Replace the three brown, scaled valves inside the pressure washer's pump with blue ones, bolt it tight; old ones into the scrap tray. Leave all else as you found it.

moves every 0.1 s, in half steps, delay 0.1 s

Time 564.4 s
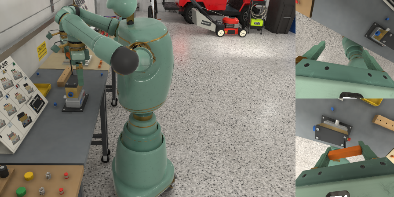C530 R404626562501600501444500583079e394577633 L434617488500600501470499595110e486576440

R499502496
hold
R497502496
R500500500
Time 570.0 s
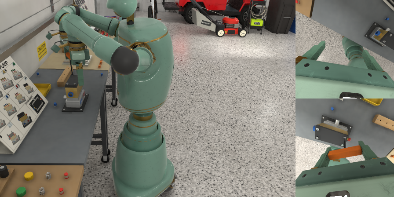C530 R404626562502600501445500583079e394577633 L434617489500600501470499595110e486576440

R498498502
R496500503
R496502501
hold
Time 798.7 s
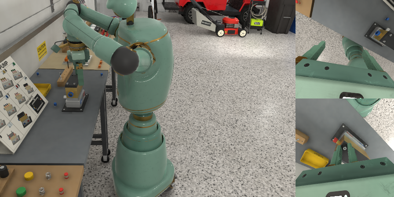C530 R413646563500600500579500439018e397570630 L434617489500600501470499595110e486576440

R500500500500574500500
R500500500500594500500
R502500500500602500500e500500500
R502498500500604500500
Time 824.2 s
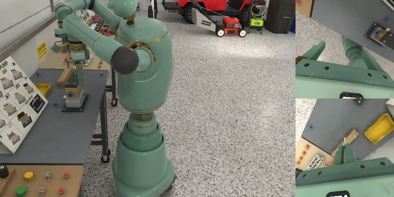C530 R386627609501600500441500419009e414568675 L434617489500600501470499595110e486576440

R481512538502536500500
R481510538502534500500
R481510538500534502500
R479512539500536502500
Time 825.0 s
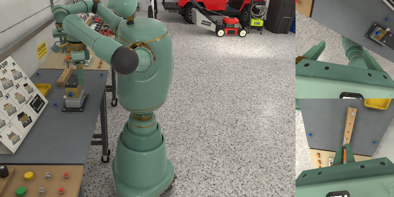C530 R376632626501600499407501462009e418576684 L434617489500600501470499595110e486576440

R480518534500534502500
R487532527500530502500
R493546518500524500500
R496552509500518500500
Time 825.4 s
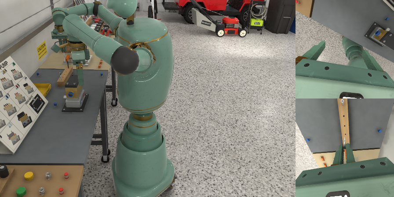C530 R373639633501600500401501486009e420580687 L434617489500600501470499595110e486576440

R500552502500516500500e496514501
R502540500500510502500
R502526500500506502500
R500516500
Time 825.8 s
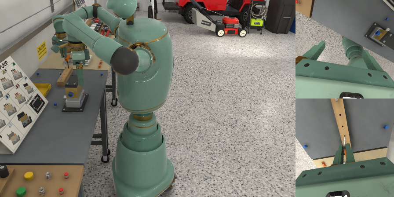C530 R372649634501600500400501496009e419583688 L434617489500600501470499595110e486577440

R500514500
R500510500
R500508500
R502506500
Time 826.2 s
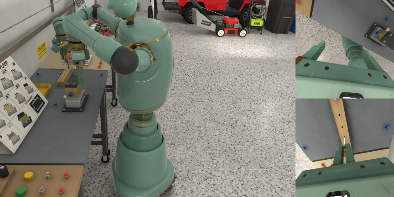C530 R372652634501600500400501497009e418585688 L434617489500600501470499595110e486576440

R502504500
hold
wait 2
R500500500
R500502500
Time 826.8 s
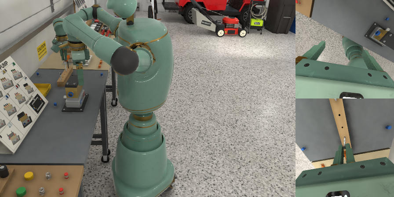C530 R372653634500600500400500496009e418585688 L434617489500600501470499595110e486576440

R502502500
R502502500
hold
R500500500
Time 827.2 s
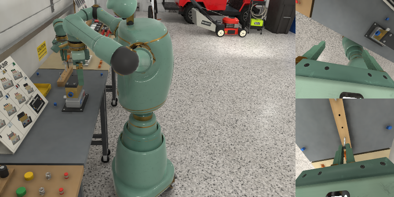C530 R372653634500600500400500496009e418585688 L434617489500600501470499595110e486576440

hold
hold
hold
R502498498
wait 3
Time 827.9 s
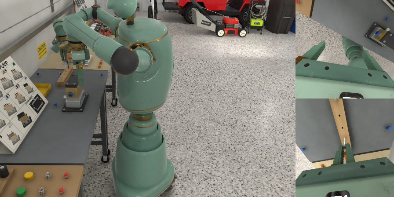C530 R372653633500600500400500496009e418585687 L434617489500600501470499595110e486576440

hold
R502502500
hold
R500502502
R500502502
R502504502
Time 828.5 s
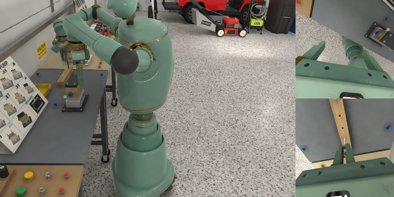C530 R372654633500600500400500496009e418585687 L434617489500600501470499595110e486576440

R502504500
hold
R500502500
Re498512502
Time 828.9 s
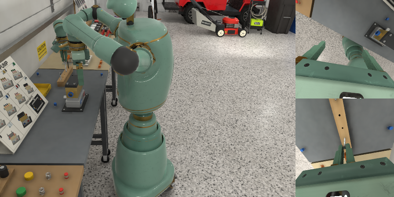C530 R372655633500600500400500496009e418586687 L434617489500600501470499595110e486576440

R500504500
R500508500
R500510500
R500510500
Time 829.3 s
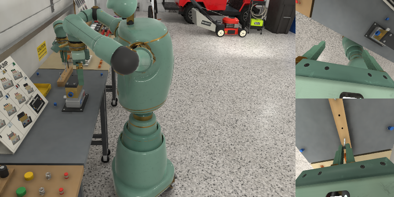C530 R372656633501600500400500496009e417588688 L434617489500600501470499595110e486576440

R500510500
R502510500
R502510500
R500510500
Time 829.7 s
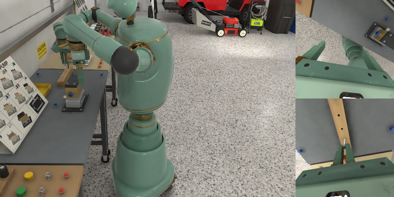C530 R372658633500600500400500496009e417588687 L434617489500600501470499595110e486576440

R500510500
R502510500
R502508500
R502504502
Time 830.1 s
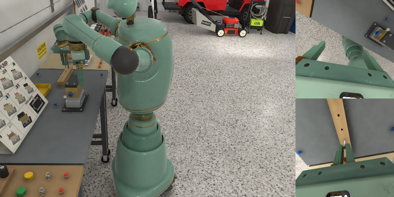C530 R372661633500600500400500496009e417589687 L434617489500600501470499595110e486576440

R502502500
R502504500
R500504500
R500504500
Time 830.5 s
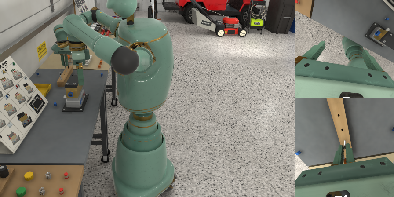C530 R372662633500600500400500496009e417590687 L434617489500600501470499595110e486576440

R500504500
hold
R502498500
hold
hold
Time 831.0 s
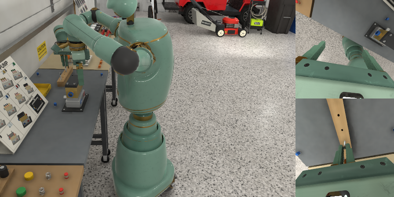C530 R372663633500600500400500496009e416590687 L434617489500600501470499595110e486576440

R500500500
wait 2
R500500500500500500515
R500500500500500500511
hold
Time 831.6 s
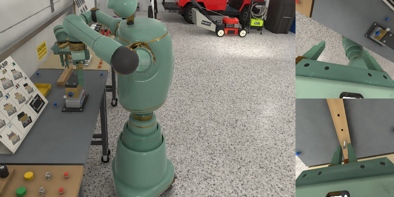C530 R372663633501600500400501496022e416590687 L434617489500600501470499595110e486576440

R502498500
hold
hold
hold
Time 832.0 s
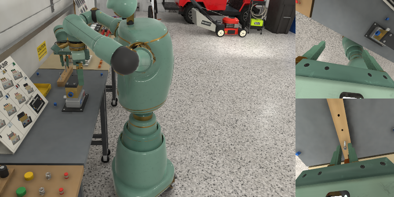C530 R372663633501600500400501496020e416590687 L434617489500600501470499595110e486576440

hold
hold
R500490502
R500480502500502500500
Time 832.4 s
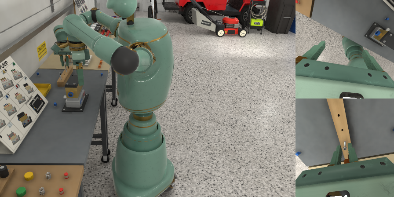C530 R372662633501600500400501496020e416590687 L434617489500600501470499595110e486576440

R503470495500504500500
R506464489500508500500
R510470478500520500500
R514480467500530500500
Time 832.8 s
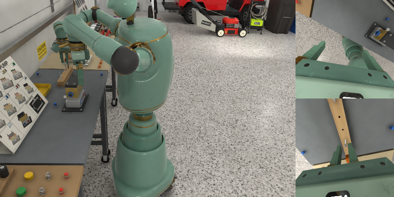C530 R373656632500600500400500502020e417588687 L434617489500600501470499595110e486576440

R517486460500536500500
R519488460500536500500
R519488460500536500500
R519486460498536500500
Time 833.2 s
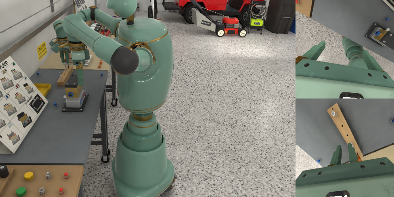C530 R377653623500600500404500528020e414587684 L434617489500600501470499595110e486576440

R519486460498536498500
R517484460500536498500
R517484460500534500500
R519486460500534500500
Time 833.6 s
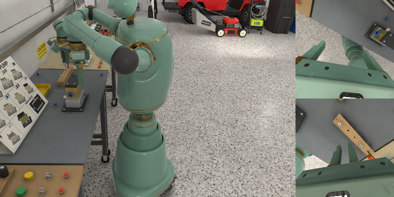C530 R380650614501600499416501554020e410585680 L434617489500600501470499595110e486576440

R519486460500536500500
R519486460500536500500e485484472
R518484458500536500500e485484472
R517484458500536500500
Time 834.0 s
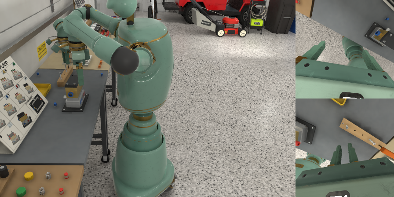C530 R384647605500600500433500574020e407583674 L434617489500600501470499595110e486576440

R517486460500536500500
R517486460498534500500
R519486460498534500500
R519486460500536500500
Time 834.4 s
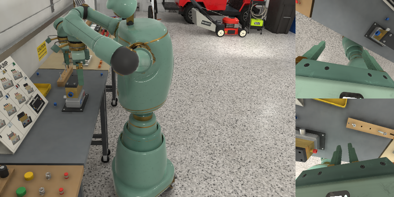C530 R388643596500600499456501590020e403581667 L434617489500600501470499595110e486577440

R519486460500536500500
R519486460500536500500
R519488460500536500500
R517490460500536500500
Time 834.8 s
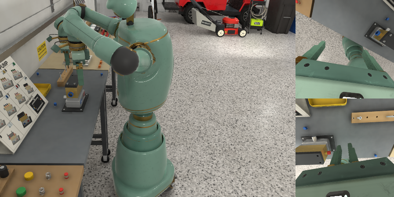C530 R392641587499600500482500598020e399580660 L434617489500600501470499595110e486577440

R517494460498534500500
R519498460498534500500
R519500460500536500500
R517500460500536500500
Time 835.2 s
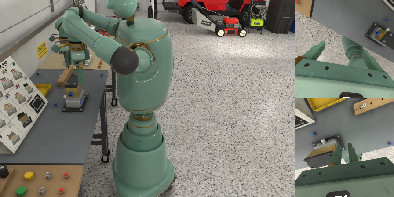C530 R395640578499600500509500600020e396580652 L434617489500600501470499595110e486577440

R517498460500536500500
R519498462500536500500
R519498460498534500500
R519500460498534500500
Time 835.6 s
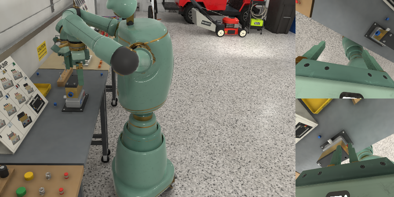C530 R399640569499600500536500593020e394581642 L434617489500600501470499595110e486577440

R519500460500536498500
R519500460500536498500
R517500460500536500500
R517500460500536500500
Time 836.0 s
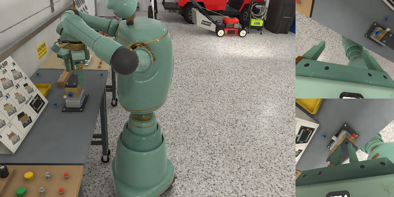C530 R403640560500600500560500580020e393582633 L434617489500600501470499595110e486577440

R517498460500534500500
R517498460500534500500
R519500462498536500500
R519500462498536500500
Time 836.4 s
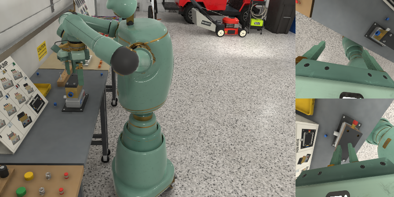C530 R407640551500600501580499561020e393583623 L434617489500600501470499595110e486577440

R517498458500536500500
R517500458500534500500
R517500458500534500500
R517502460500534500500
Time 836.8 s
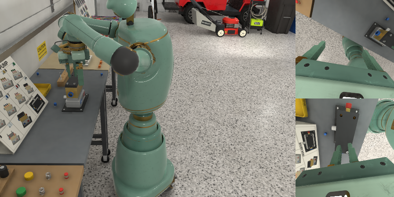C530 R410640542500600501593500537020e394585614 L434617489500600501470499595110e486577440

R516506466498530500500
R513510473498526502500
R507514484
R501516496500504500500
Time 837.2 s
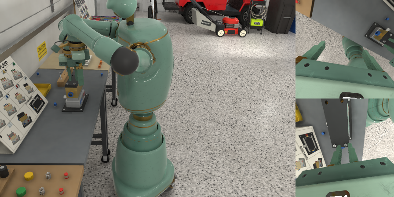C530 R413641535500600501599500516020e396587606 L434617489500600501470499595110e486577440

hold
R500502502
hold
hold
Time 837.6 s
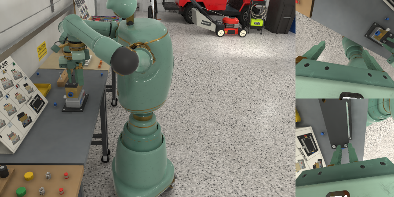C530 R413643535500600501599500515020e396588605 L434617489500600501470499595110e486577440

hold
R500504502
R502508502
R504510501
R504508501
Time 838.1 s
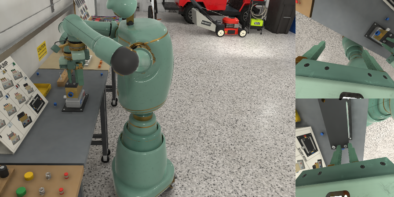C530 R413644535500600501599500515020e396589605 L434617489500600501470499595110e486577440

R502506502
R502506502
R502504502
hold
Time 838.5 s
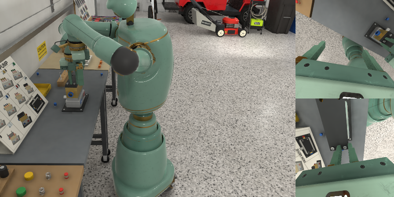C530 R414646535500600501599500515020e395590605 L434617489500600501470499595110e486577440

R500500500
hold
hold
R502500502500500500487
hold
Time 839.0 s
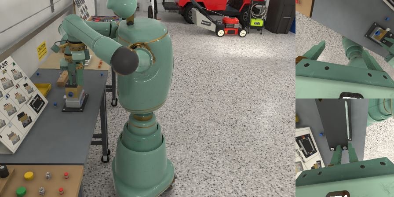C530 R414646535500600501599500516017e395590605 L434617489500600501470499595110e486577440

R502500500
hold
R502500500500498500500
R502500500500480500500
R502500500500456500500
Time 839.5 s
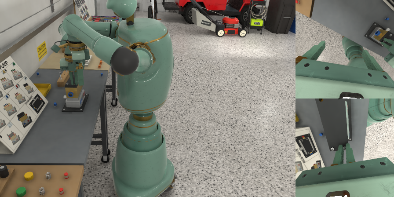C530 R414646535500600501598500518009e395590605 L434617489500600501470499595110e486577440

R502500500500430500500
R502500500500408500500
R502500500500398500500
R502500500500396500500
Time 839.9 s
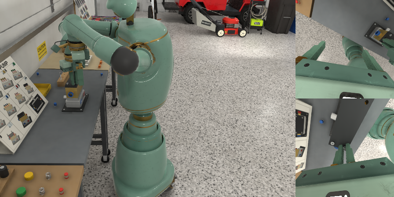C530 R414646535499600501572500569009e396587605 L434617489500600501470499595110e486577440

R502500502500394500500
R502500502500394500500
R502500502500396500500
R502500502500396500500
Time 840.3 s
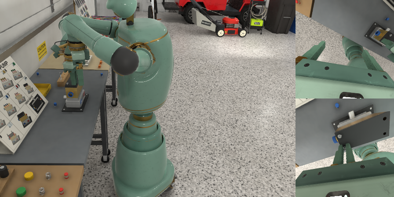C530 R414646535499600500500500600009e397584605 L434617489500600501470499595110e486577440

R502500502500396500500
R504500501500396500500
R504500501500396500500
R504498501500396500500
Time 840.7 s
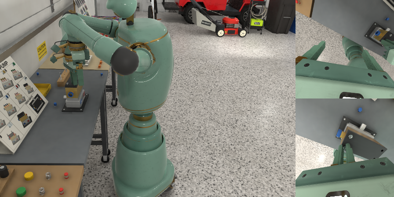C530 R414646535499600499429500570009e398580605 L434617489500600501470499595110e486577440

R502498502500396500500
R502498502500396500500
R502498502500396500500
R502498502500396500500
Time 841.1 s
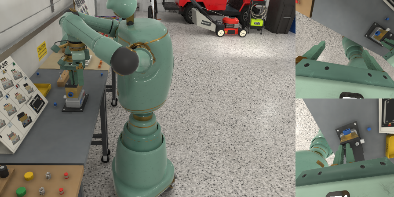C530 R414646535500600499400500499008e399578605 L434617489500600501470499595110e486577440

R502498502500396500500
R502500502500394500500
R502500502500394500500
R502500502500396500500
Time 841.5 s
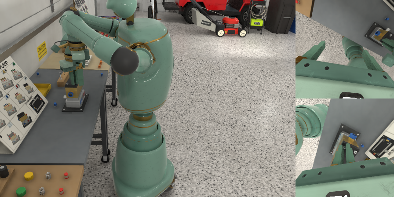C530 R414646535501600499432500427008e399576604 L434617489500600501470499595110e486577440

R502500502500396500500
R502500502500396500500
R502500500500396500500
R502500500500396500500
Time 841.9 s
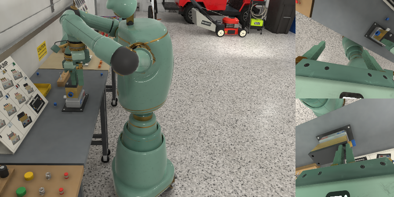C530 R414646535501600499504499400008e400575604 L434617489500600501470499595110e486577440

R502500500500396500500
R502500502500398500500
R502500502500416500500
R502500502500438500509
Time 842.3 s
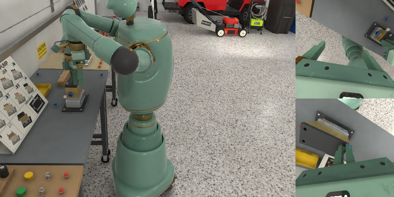C530 R414646535501600500573499431008e400574604 L434617489500600501470499595110e486577440

R502500502500466500500
hold
R500500500500518500500
R500500500500544500500
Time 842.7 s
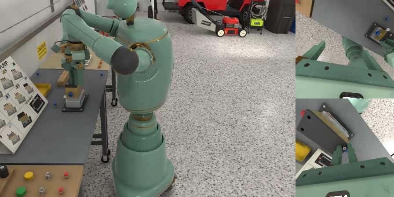C530 R414646535501600500585499447017e400574604 L434617489500600501470499595110e486577440

R500498500500572500500
R500498500500594500500
R500498500500602500500
R502500500500604500500
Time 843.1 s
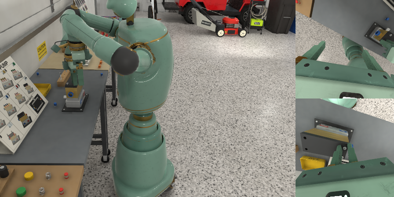C530 R414646535501600500541500409017e400574604 L434617489500600501470499595110e486577440

R502500502500604500500
R502500502500604500500
R500498502500606500500
R500498502500606500500
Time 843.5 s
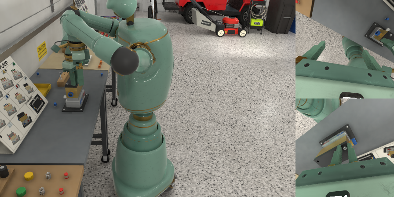C530 R414647535501600499463500407017e400575604 L434617489500600501470499595110e486577440

R500498500500604500500e494512501
R500498500500604500500
R500498502500604500500
R500500502500604500500
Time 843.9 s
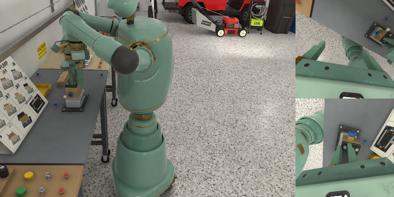C530 R414646535500600499408500462017e399577604 L434617489500600501470499595110e486576440

R500500500500604500500
R500500500500604500500
R502500500500604500500
R502500500500604500500
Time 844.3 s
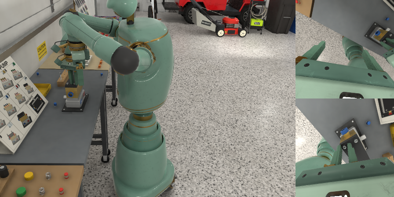C530 R414646535500600499408500539017e398579605 L434617489500600501470499595110e486576440

R500498500500604500500
R500498500500604500500
R502500502500604500500
R502500502500604500500
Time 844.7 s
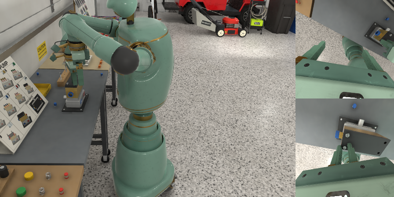C530 R414646535499600499464500593017e398581605 L434617489500600501470499595110e486576440

R502500500502604500500
R502500500502604500500
R500500500500604500500
R500498502500604500500
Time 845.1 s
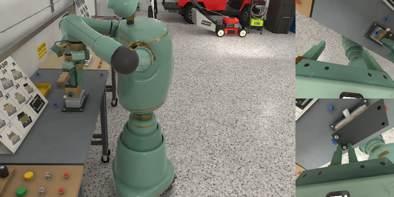C530 R414646535500600500541500591017e397583605 L434617489500600501470499595110e486576440

R500500502500606500500
R500500500500602500500
R500498500500584500500
R500498502500562500500e496518501
